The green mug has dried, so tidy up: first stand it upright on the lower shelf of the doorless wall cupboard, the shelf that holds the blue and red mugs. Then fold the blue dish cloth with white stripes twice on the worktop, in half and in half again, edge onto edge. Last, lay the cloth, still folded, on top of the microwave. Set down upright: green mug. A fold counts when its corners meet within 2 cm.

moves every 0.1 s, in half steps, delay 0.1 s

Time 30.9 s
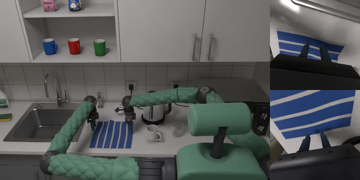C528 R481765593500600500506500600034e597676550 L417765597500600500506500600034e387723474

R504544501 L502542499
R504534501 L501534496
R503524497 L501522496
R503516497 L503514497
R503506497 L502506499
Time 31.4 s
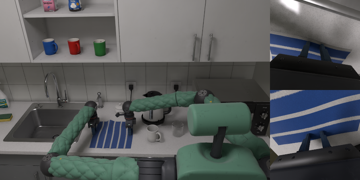C528 R481775594500600500505500600034e596682550 L417775598500600500505500600034e387725474

hold
L501504498
hold
R502504499500500500490 L501504498500500500490
R502504499500500500490 L501504498500500500490
R502504499500500500490 L501504498500500500490
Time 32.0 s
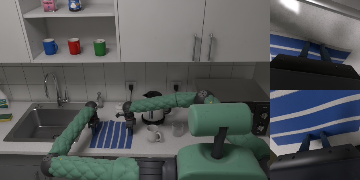C528 R481775594500600500505500600034e595682550 L417775597500600500505500600034e387726474

R502504499500500500490
R501504496500500500490 L502504499500500500490
R501504496500500500490 L502504499500500500490
R503504497500500500493 L501504496500500500492
R503504497500500500495 L501504496500500500493
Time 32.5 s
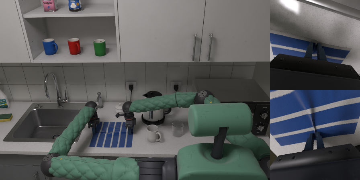C528 R481775594500600500505500600011e595682550 L417775598500600500505500600015e388726474

hold
hold
L501504496500500500495
hold
hold
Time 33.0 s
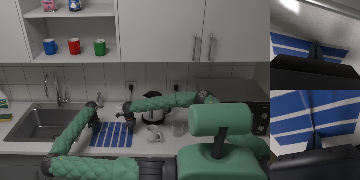C528 R481775594500600500505500600004e595682550 L417775598500600500505500600002e387726474

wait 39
R505492497502500501500 L502492499
R506478500504500499500 L504478501504498499500
R511450505510500501495e495474496 L506450506511498499500
R517424507515500500500e502452494 L508424507515500500500
R526408512519500499500e509440492 L515406513519500499500
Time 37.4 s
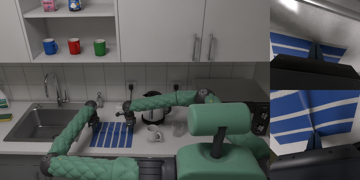C528 R482772595500600504504496600003e597678550 L417772599500600504504496600002e387724473

R528406517521500500500e509444492 L519404520521500498500
R535412529521500498500e514448490 L529412530523500499500
R542416540523500499500e517450491 L536416540525500499500
R547428546523502499500e517456491 L542428546523500499500
R547440546523502499500 L542438546521498498500
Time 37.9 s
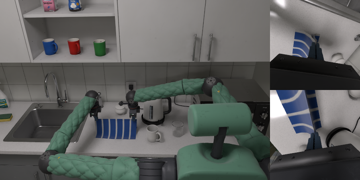C528 R490749601501597523504477597002e605658547 L424749605501597523504477597002e386721475

R536458532518500497500 L534456533517500499500
R525470520511500497500 L521470519513500500500
R513484506 L510484507
hold
R503498497
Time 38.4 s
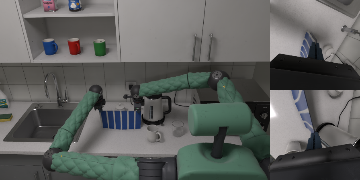C528 R497739609502594535505465594002e610649546 L431739613502594535504465594002e389722480

hold
hold
R502502486502500501500 L500502485504500501500e497496495
R501506475506500500500 L500508473506500502500
R499512454508500500500 L497514453508500500500
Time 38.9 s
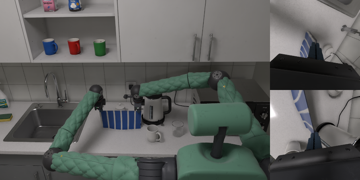C528 R497739609502594535505465593002e611649546 L431739613502593535504464593002e388721479

R500518439511500499500e479494494 L496520438510500501500
R499524429513500500500e474486490 L495526427514500502500
R499528427515500498500 L494528423515500500500
R499530427515500498500 L496530424515500500500
R501536429515500498500 L497536426515500500500
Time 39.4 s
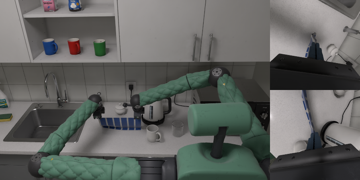C528 R496745594502589545504455589002e609642543 L430745598501589545504455589002e380709458

R501540434513500500500e457502491 L498542430515500500500
R500544437513500500500e464524502 L497544434513500498500
R501546442513500500500e474550515 L497546441513500498500
R501548448513500500500e484574526 L497548447511500499500
R502546459511500499500e486574525 L497548455508500500500
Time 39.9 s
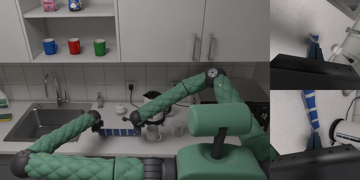C528 R496756577502583556504444583002e603643542 L429756582502583556504444583002e376685438

R500546465507500498500e482568519 L498548460506500500500
R500542471504500499500e484566518 L497546468506500500500
R500542473504500499500e492574520 L498544472
R502536480e489562515 L499538477502500501500
R503524484502500501515 L499526483501500502515
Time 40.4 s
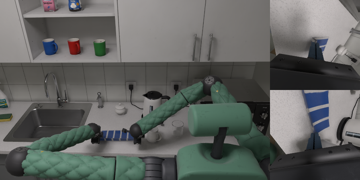C528 R495768569502579561504439579002e602659547 L429768573503579561504439579002e377678433

R502504486502500501500 L498506485
R503490484502500501520 L499492483502500501520
R500470479 L501472477
R500458473500504500504 L504458474499502502504
R496458478496514505500 L508456488494512505500
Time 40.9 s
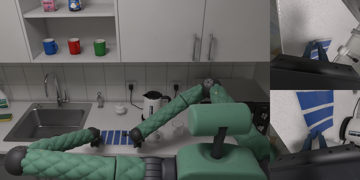C528 R495770565502578562504438578022e602661548 L428770569502578562504438578022e377673431

R489464488493522510504 L515466507489524507504
R487476500492530512500 L518476524487532509500
R484484504492532514503e483522501 L518484531486534510504
R484486504493532515500 L520484531486536510500
R485484500493530515504 L520482529486536510504
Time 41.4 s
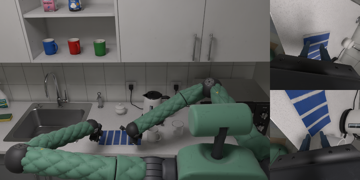C528 R492762563507582556525444579033e601661548 L431762572509584554525446580034e378674433

R487482500493532517500 L520480529486536510500
R489482501491534516504 L520482529486536510503
R486484504492532514500 L520484529486534510500
R482486503493532515503 L518484529486534510503
R478488504493534517500e477530501 L520488529486536510500
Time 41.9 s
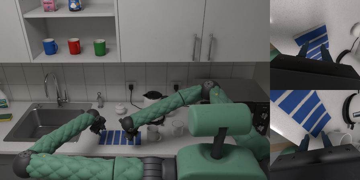C528 R488759564511587548554454571041e601666549 L436759580516591538554459574041e377693444

R478490504493534517500e477532501 L523490526486536510500
R476494503491534516500e475534501 L528494523486534510500e525596577
R474500505491534516500 L531498522488534513500e529582578
R469500505493534517500 L534502519488534513500
R465504506493534517505 L535504517486534510505
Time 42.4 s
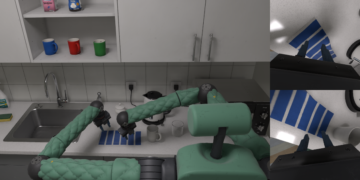C528 R481758566512592537579469552044e597672549 L442758587517596521579474556044e381716461

R465508506491534516500 L535506515486534510500
R465508506492532514500 L537508515486534510500
R465508506493532515497 L539508516486534510497
R465508506493532515500e467538492 L537508515486536510500
R467508507493530517500e469534493 L536508513486536512500
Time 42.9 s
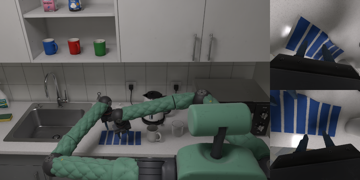C528 R471760568509596527595484527049e591681549 L451760592512599504594488531049e390729479

R465506506493530517500e467536492 L538508514488534511500
R465506504493530515500e465542491 L535506515488532511500e537508564
R472506504494526513500e467540490 L529504513489528509500e528494552
R480504504497520510500 L522502509491522508500e521490542
R489500503498512506500 L513500504494512505500e513490527
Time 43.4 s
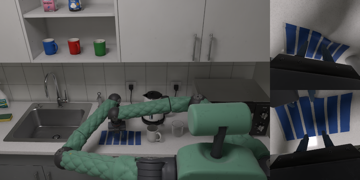C528 R462763570502598519600497501046e586688547 L460763596501600491600499501046e398732494

R495498496
R499498496 L505496497500502500500
hold
hold
R507496498500496500500 L497496497500496500500e501498502
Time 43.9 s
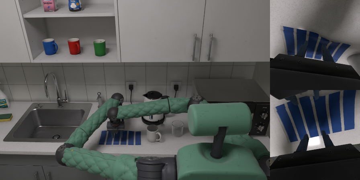C528 R460764571501598518600500495046e585689547 L461764597499599488600501495046e399730496

R512494495500490500503 L492494493502490501503e495490496
R523490492498482499500 L483490487502480501500e488488486
R533488489499472498493 L477486480502472501496
R541486489497466497500 L469484478504466501500
R542486486497462497491 L465484477504462501491
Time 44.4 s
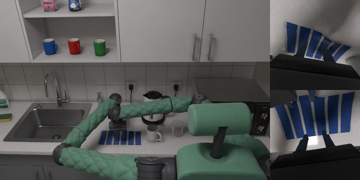C528 R464763570500599517600499508049e590688549 L458763595500599489600501508049e396727493

R543486488497464495500 L465486477504462501500
R541486487497462495497e531500507 L465484479504462501500
R543486488497462495500e531498507 L463484478504462501500
R544486486497462497500e533500508 L463486476501460502496
R541488487497462497500 L466488475501462502500
